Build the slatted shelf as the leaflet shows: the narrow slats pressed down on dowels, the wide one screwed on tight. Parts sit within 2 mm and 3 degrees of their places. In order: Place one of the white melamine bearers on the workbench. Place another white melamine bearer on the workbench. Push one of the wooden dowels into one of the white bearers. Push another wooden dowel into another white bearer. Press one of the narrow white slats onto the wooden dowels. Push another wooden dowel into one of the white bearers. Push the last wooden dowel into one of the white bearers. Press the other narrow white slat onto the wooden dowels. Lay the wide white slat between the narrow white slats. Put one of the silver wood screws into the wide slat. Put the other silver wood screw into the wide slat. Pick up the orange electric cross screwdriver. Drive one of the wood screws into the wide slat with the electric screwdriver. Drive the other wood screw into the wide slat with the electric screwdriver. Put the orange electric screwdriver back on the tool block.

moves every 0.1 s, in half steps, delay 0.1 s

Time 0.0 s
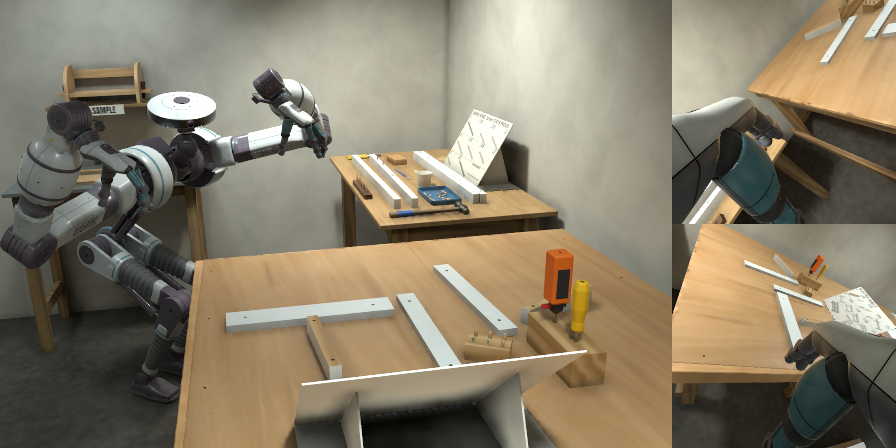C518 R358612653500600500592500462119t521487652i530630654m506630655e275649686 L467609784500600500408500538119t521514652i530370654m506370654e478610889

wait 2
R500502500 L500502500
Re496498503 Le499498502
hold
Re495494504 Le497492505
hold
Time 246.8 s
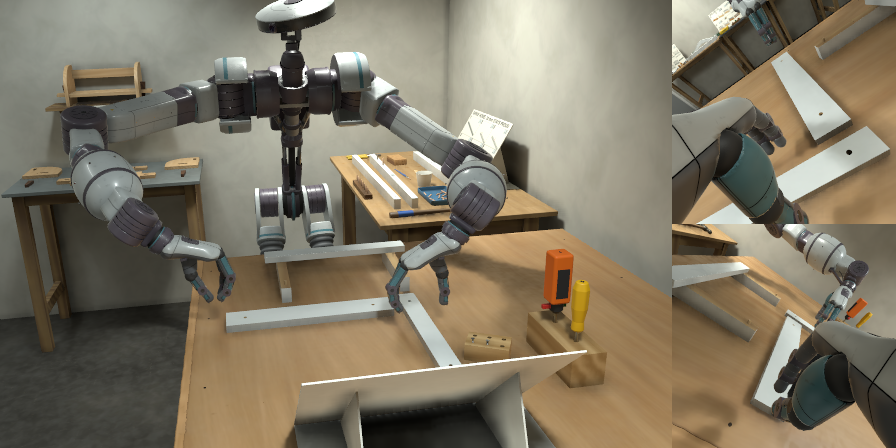C518 R423652596519598503597480515008t522544654i530573655m506572654e331569675 L543658589500600500599500516087t521497654i530389655m506390654e589604698

L499526502t500492500i500505500m500505500
L497526501t500490500i500504500
L498524499t500495500i500504500m500503500
L500520500t500496500
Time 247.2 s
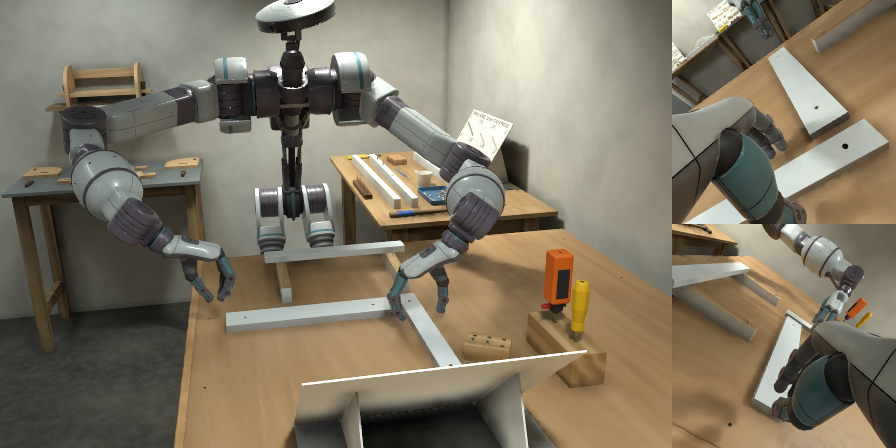C518 R423652596519598503597480515008t522544654i530573655m506572654e331568675 L543664590500600500599500516073t521490653i530397654m506397654e588607698

L500516500t500498500i500503500m500502500
L500514500t500492500i500506500m500503500
L497510501t500499500i500500501m500501500
Li500498500m500499500
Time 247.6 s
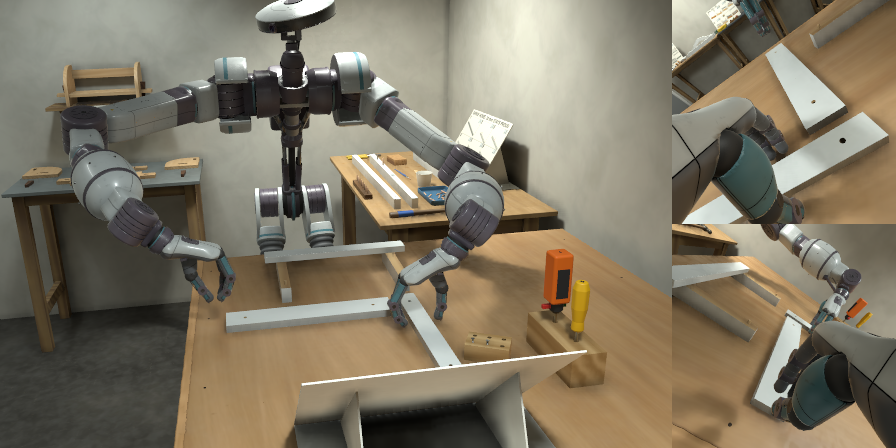C518 R423652596519598503597480515008t522544654i530573655m506572654e331568675 L543667589500600500599500516064t521485653i530401655m506400654e587608698

hold
Lt500501500
hold
L500502500t500496500i500504500m500504500
L500504500t500495500i500505500m500505500
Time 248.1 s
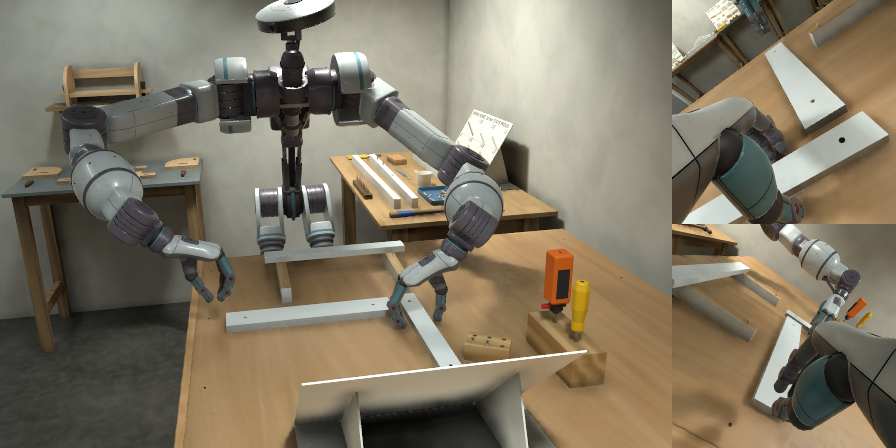C518 R423652596519598503597480515008t522544654i530573655m506572654e331568675 L543668590500600500599500516066t521485653i530399655m506399654e587608699

L500504500t500495500i500505500m500505500
Lt500496500i500505500m500505500
Lt500496500i500505500m500505500
Lt500496500i500505500m500505500
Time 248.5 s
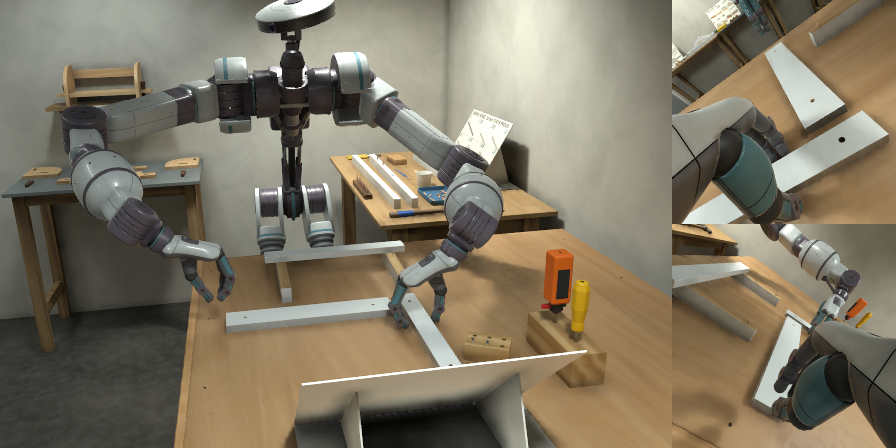C518 R423652596519598503597480515008t522544654i530573655m506572654e331568675 L542668590500600500599500516054t521480653i530405655m506406654e587609699

Lt500496500i500505500m500505500
Lt500496500i500505500m500505500
Lt500496500i500505500m500505500
Lt500495500i500505500m500505500
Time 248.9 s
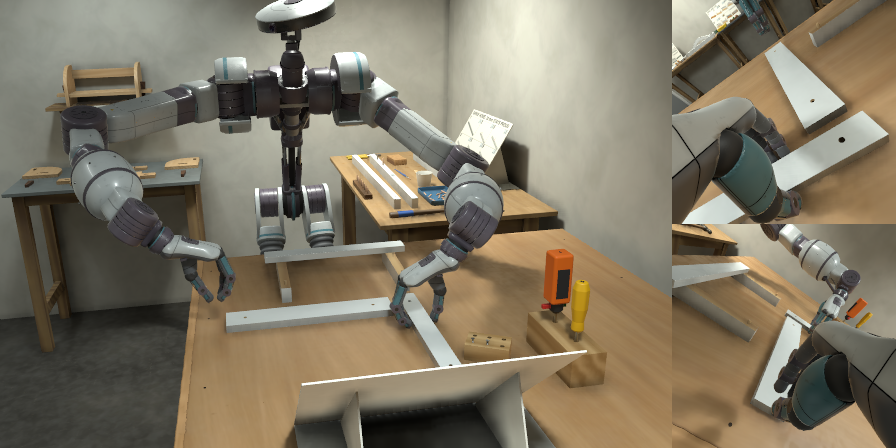C518 R423652596519598503597480515008t522544654i530573655m506572654e331569675 L542668590500600500599500516045t521477653i530410655m506412655e587609699

Lt500495500i500505500m500499500
Lt500500499i500505500
Lt500492499i500505499m500504499
Lt502476495i500515496m500510498
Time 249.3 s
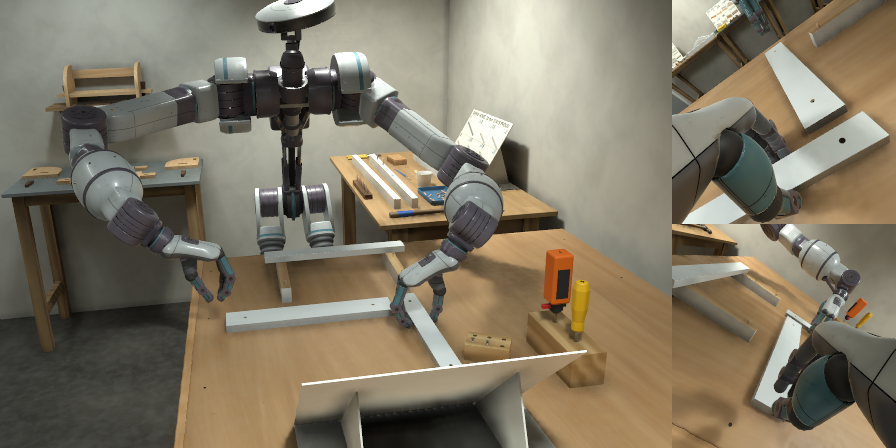C518 R423652596519598503597480515008t522544654i530573655m506572654e331569675 L542668590500600500599500516043t521476653i530414655m506412655e587609699

L502504501t504461488i500524492m500514495
Lt504458486i499526491m500514495
Lt504457486i499527491m501515495
L502498501t504458486
L503490499
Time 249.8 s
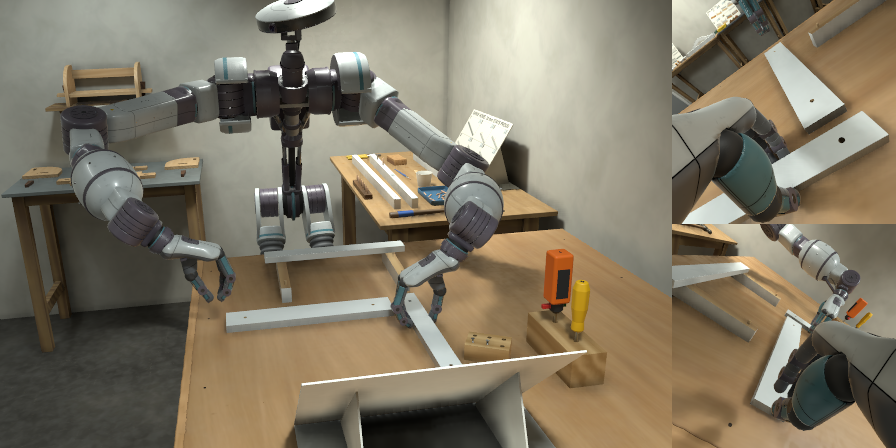C518 R423652596519598503597480515008t522544654i530573655m506572654e331569675 L543668590500600500599500516038t521473653i529415654m506414654e587609699

L503480499e507484499
L500468500
L499462502
L499462502
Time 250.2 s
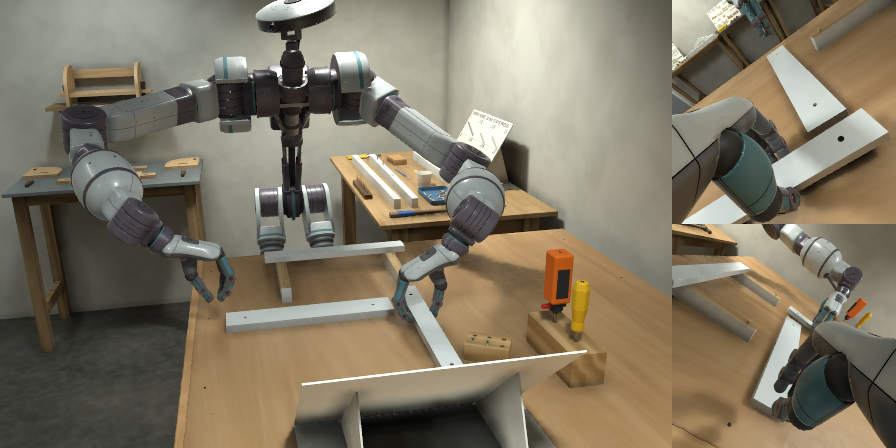C518 R423652596519598503597480515008t522544654i530573655m506572654e331568675 L543664590500600500599500516038t521473653i530415654m506414655e588606699

L503462499
L502466496
L501478498
hold
